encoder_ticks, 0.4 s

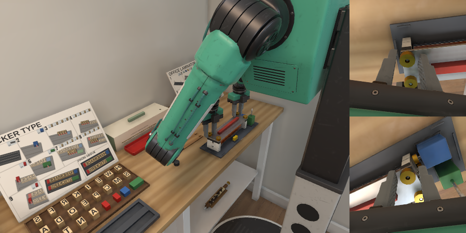R joints -7 43 -29 121 32 -90 57, 341 -284 89, 0 0 -100, -29 -96 0, 33. L joints 28 14 -76 105 31 -98 62, 340 -34 90, -1 0 -100, -29 -96 1, 33. Torso joints 851. Base. Camera -172 723 694, 61 -63 -49, -74 -67 -5
1968,2536,1723,3426,2412,1019,2700,33,2364,2205,1185,3245,2400,936,2751,33,851,0,0,2048

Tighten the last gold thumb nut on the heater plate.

2036,2604,1620,3424,2454,1065,2383,19,2276,2177,1277,3244,2312,892,3057,19,852,0,0,2048
